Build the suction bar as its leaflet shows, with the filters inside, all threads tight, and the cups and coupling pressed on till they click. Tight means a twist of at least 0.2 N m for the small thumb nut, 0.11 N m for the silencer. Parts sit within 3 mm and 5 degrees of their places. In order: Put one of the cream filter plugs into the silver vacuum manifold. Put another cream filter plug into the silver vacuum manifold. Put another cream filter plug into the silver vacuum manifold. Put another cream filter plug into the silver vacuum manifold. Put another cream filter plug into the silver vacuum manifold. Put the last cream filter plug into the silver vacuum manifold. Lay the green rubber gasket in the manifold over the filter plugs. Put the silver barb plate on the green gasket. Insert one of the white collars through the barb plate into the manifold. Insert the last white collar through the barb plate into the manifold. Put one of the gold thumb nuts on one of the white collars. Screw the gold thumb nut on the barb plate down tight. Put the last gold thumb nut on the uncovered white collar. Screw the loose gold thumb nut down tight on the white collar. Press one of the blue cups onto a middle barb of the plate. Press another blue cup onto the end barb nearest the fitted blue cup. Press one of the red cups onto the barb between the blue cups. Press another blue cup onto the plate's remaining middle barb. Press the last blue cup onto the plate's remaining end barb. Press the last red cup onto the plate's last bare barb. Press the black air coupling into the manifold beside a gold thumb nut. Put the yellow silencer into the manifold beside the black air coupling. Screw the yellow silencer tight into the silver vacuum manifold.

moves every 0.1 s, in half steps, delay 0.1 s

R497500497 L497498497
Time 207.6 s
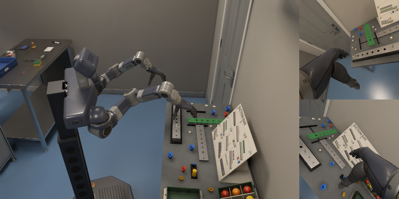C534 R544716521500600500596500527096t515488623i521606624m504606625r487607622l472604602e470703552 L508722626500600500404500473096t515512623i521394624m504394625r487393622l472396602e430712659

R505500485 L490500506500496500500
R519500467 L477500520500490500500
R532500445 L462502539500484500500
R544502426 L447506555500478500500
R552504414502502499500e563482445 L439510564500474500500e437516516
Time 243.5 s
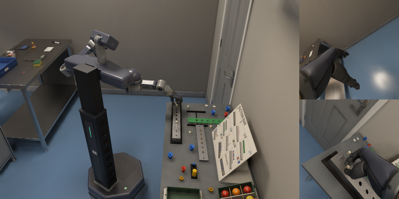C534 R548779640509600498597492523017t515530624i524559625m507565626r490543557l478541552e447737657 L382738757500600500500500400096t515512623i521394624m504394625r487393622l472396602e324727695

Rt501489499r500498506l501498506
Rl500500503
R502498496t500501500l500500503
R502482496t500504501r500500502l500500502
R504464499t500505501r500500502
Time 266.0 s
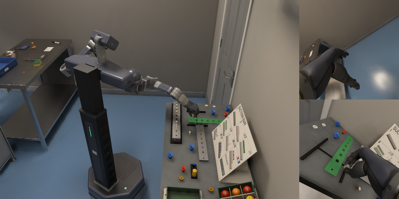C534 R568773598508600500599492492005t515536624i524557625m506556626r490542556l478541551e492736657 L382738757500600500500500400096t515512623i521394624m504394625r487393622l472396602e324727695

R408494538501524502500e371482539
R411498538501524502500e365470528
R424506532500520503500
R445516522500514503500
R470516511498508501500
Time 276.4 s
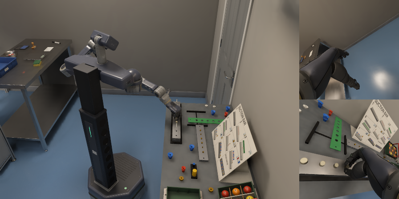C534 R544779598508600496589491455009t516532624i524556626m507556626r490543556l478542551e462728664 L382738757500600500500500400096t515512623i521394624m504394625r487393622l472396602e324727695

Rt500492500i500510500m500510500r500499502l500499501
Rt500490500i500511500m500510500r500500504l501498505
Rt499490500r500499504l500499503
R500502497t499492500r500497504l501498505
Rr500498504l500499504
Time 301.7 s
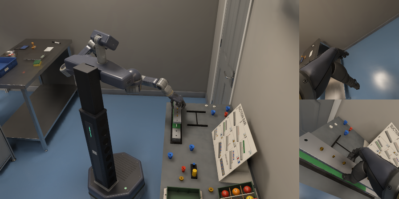C534 R546768613502600500599498489050t515515625i524579626m506580625r490543556l478541551e462731663 L382738757500600500500500400096t515512623i521394624m504394625r487393622l472396602e324727695

R500498500500500500500
hold
hold
R500502497501498502500t503538489i499480496
R502506496504498502500
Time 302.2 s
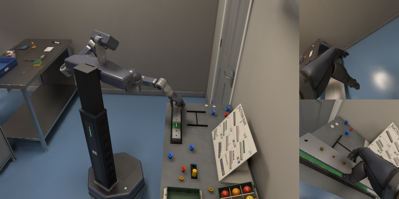C534 R546768614501600500599499490050t515515625i524579626m506580625r490543556l478541551e462731663 L382738757500600500500500400096t515512623i521394624m504394625r487393622l472396602e324727695

R502506496
R502502496
R502500496
R502498496
R500498497t503537489i498481496
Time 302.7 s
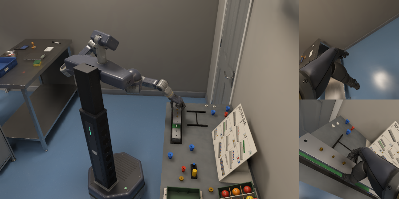C534 R546770613501600501600499490050t515515625i524579626m506580625r490543556l478541551e463732662 L382738757500600500500500400096t515512623i521394624m504394625r487393622l472396602e324727695

R496498498
R494498500
R495498497
R497498497
R500498497
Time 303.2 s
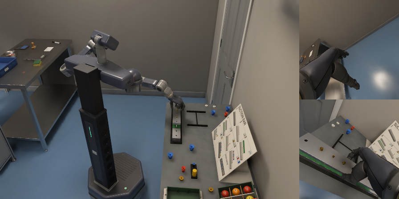C534 R546771614501600501599499490050t515515625i524579626m506580625r490543556l478541551e462732662 L382738757500600500500500400096t515512623i521394624m504394625r487393622l472396602e324727695

R503498497
R503498497
R500498497
hold
R499496498
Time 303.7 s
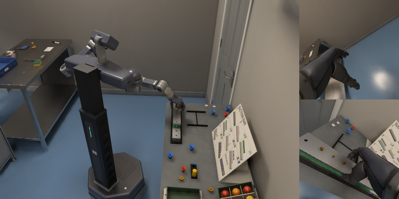C534 R546772614501600501600499490050t515515625i524579626m506579625r490543556l478541551e463733662 L382738757500600500500500400096t515512623i521394624m504394625r487393622l472396602e324727695

hold
hold
R500506497
R499516496
R497518497
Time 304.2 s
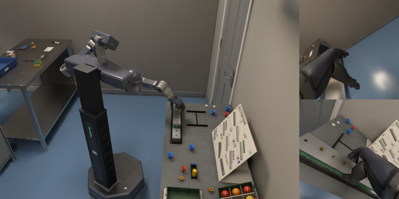C534 R546774613501600501600499490050t515515625i524579625m506580625r490543556l478541551e462734661 L382738757500600500500500400096t515512623i521394624m504394625r487393622l472396602e324727695

R499514498
R500512497
R500510497e499502498
Re498498501
hold
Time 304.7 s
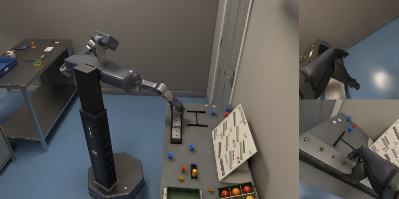C534 R546778614501600501600499490050t515515625i524579625m506580625r490543556l478541551e460736661 L382738757500600500500500400096t515512623i521394624m504394625r487393622l472396602e324727695

hold
R500500497t502529493i498485497m499485496
Rt501510499i499495500m500495499
Rt500499500i500501500m500501500
Rt500498500i501502500m500502500
Rt500497500i500503500m500503500
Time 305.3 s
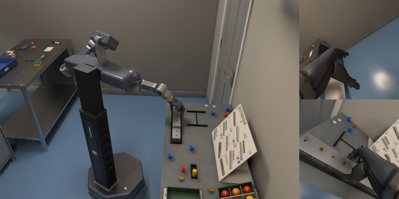C534 R546778614501600501600499490054t515512625i524581626m506581625r490543556l478541551e461736661 L382738757500600500500500400096t515512623i521394624m504394625r487393622l472396602e324727695

Rt500497500i500504500m500504500
Rt500490499i500510500m500510500r500498503l500499504
Rt500493500i500506500m500507500r500497504l500499503
Rt500496500i500502500m500502500r500499505l501498506
Rr500499503l501499503
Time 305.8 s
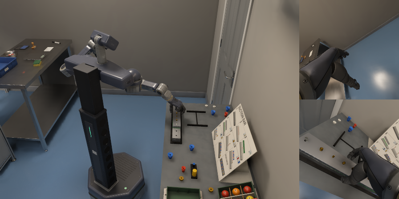C534 R546778614501600501600499490071t515504624i524590626m506590626r490541559l478540554e461736661 L382738757500600500500500400096t515512623i521394624m504394625r487393622l472396602e324727695

R500496497t500501500
R500480497t500501500r500500502l500500502
R500464497r500500502
R500456497r500500502
R500458497r500500502l500500502e511474512
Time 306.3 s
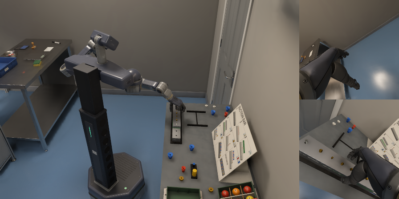C534 R546773614501600501600499490069t515505625i524588626m506588626r490540563l478539558e462733662 L382738757500600500500500400096t515512623i521394624m504394625r487393622l472396602e324727695

R500474497r500500502e509480508
Rr500500502
hold
R500500497l501500500
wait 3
R503502497
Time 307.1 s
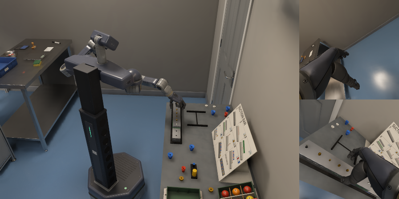C534 R546768614501600501600499490069t515505625i524588626m506588626r490540566l479539560e464730663 L382738757500600500500500400096t515512623i521394624m504394625r487393622l472396602e324727695

hold
R500500497
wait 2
Ri499501500
Rt500496500i498505500m499488496
Rt500490500i495512500m499465480
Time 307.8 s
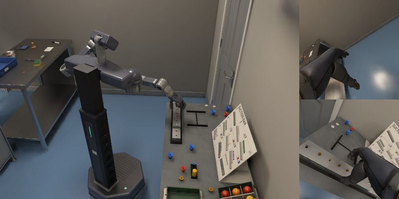C534 R546768614501600501600499490069t515504625i523590626m506585625r490540566l479539560e464731663 L382738757500600500500500400096t515512623i521394624m504394625r487393622l472396602e324727695

Rt500486499i494515498m500460462
Rt500487499i493511498m501471459
hold
hold
Rm500499494
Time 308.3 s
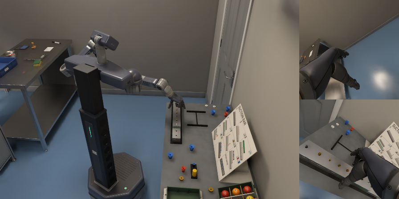C534 R546768614501600501600499490072t515488623i515606624m506543579r490540566l479539560e464731663 L382738757500600500500500400096t515512623i521394624m504394625r487393622l472396602e324727695

Rm500500495
hold
hold
R521500506500496500500t500507502i500492502
R544500514500494500500t500515502i500484501
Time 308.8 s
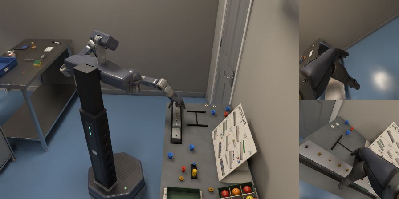C534 R547768614501600501600499491070t515489623i515604624m506543574r490540566l479539560e465731663 L382738757501600500500500400096t515512623i521394624m504394625r487393622l472396602e324727695

R566500524500492500500t500514501i500484498
R583500531500490500500i500489492e558490499
R591500534500490500500i501488483e564488497
R595502536500488500500i501489485e566492493
R595506536500488500500t499488498i501490491e566494490
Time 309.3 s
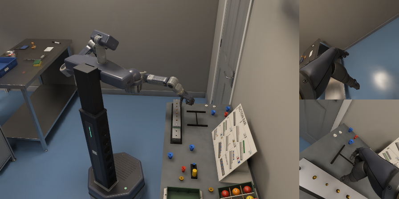C534 R570769623500600500600500501042t515504625i516578610m506543574r490540566l479539560e482729662 L382738757500600500500500400096t515512623i521394624m504394625r487393622l472396602e324727695

R595508536502488499500t500501500i500499499e563494487
R595510539500488497500t501523498i501490497m500500498r500500498l500500498e562494483
R595514539500488497500t500506499i500496500m500501500r500500501l500499500
R594516537502488499500t500501494m500500501r500500501l500500501
R594520534502490499500t501501487r500500501l500500501
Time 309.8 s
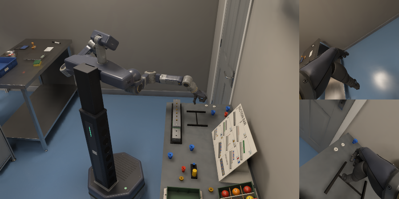C534 R596772634499600500599501513033t515509623i517570607m506544574r490540566l479539559e500727657 L382738757500600500500500400096t515512623i521394624m504394625r487393622l472396602e324727695

R593522536500490497500t501510483i500501500e566494463
R593524536500488497500t501510487e568492456
R590528536502488499500t500508494e572496445
R583532534502490499500t499504500i501492497m500500499r500500499l500500499e571498438
R562532525500494497500t501513497i503483493m500500497r500500497l500500497
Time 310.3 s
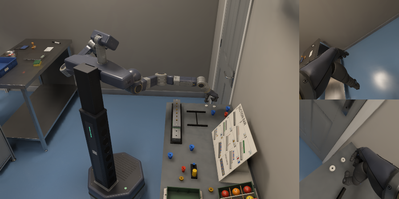C534 R621779644499600500597501523020t516522607i517569607m506543574r490540566l479539559e520725643 L382738757500600500500500400096t515512623i521394624m504394625r487393622l472396602e324727695

R540528515500496497500t501501499i500501500m500501500r499500500l501500500
R518516508i499508503m500500501r500500501l500500501
R504506502t500495501l500500502
hold
hold
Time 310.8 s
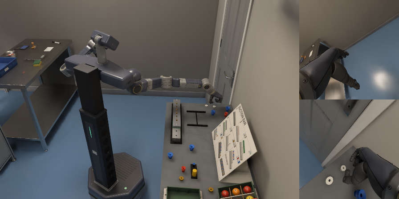C534 R627784647500600499597500525019t517523607i517571608m506543574r490540566l478539560e525726637 L382738757500600500500500400096t515512623i521394624m504394625r487393622l472396602e324727695

hold
hold
R496498498
hold
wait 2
R499514498
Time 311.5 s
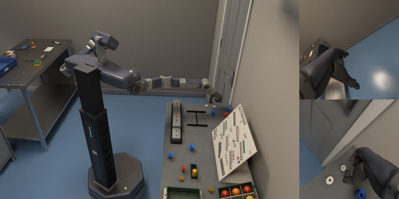C534 R627784647500600500597500525019t517523607i517571608m506543574r490540566l478539560e525726637 L382738757500600500500500400096t515512623i521394624m504394625r487393622l472396602e324727695

R499530498
R497538497
R500538497502498499500
R499532496
R499520498
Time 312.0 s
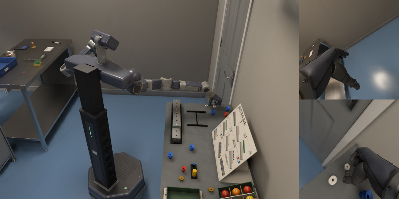C534 R627792647500600500597500525019t517523607i517571608m506543574r490540566l478539560e525730634 L382738757500600500500500400096t515512623i521394624m504394625r487393622l472396602e324727695

R499508498
hold
hold
Rt500504500i500496500
Rt500505500i500495500
Ri500495500
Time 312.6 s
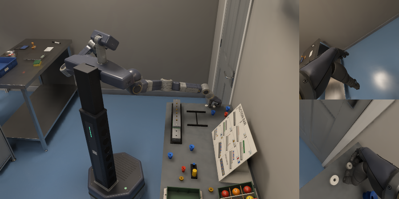C534 R627794647500600500597500526016t517525607i517569608m506543574r490540566l478539560e525731634 L382738757500600500500500400096t515512623i521394624m504394625r487393622l472396602e324727695

Ri500495500
Rt500502500i500495500
Ri501495500
Rt501503500i501495500
Rt500500499i500499499
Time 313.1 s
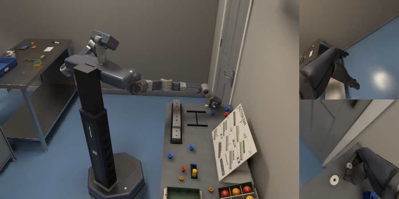C534 R627794647500600500597500526009t517529607i518562608m506543574r490540566l478539560e525731634 L382738757500600500500500400096t515512623i521394624m504394625r487393622l472396602e324727695

Rt500502498i500497498m500500498r500500498l500500498
Rt500503498m500500497r500500497l501500497
R497496497t501505498i501495498m500500497
R491482492500502500500m500500497r500500497l501501497
R481466485500504500500m500500497r500500497
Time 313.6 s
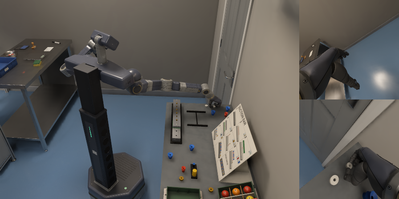C534 R626794646500600500597500525008t518530606i518562608m506543571r490540563l479539557e524731635 L382738757500600500500500400096t515512623i521394624m504394625r487393622l472396602e324727695

R460458466500508500500m500500497l500500498e463490549
R439458449501510502500m500500497r500500497l500500498e448492556
R426462437501512502500e444498552
R421466431498514501500m500500497r500501497l500501498e446502545
R421470431498514501500e449502536
